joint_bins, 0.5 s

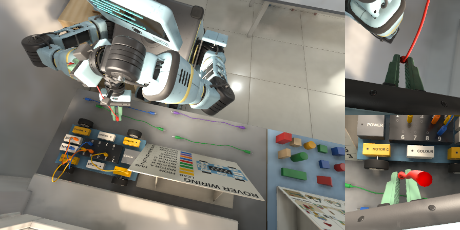R joints 147 23 -84 118 79 -92 71, 511 -31 859, 49 8 -87, 36 -92 12, 12. L joints 156 13 -62 71 127 -74 161, 500 -83 1156, -5 -85 -53, 100 -5 0, 12. Torso joints 181. Base. Camera 713 252 1565, -38 -9 -92, -34 94 5

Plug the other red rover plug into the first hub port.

126 131 133 119 131 137 99 0 126 139 129 131 131 111 107 0 128 128 128 128
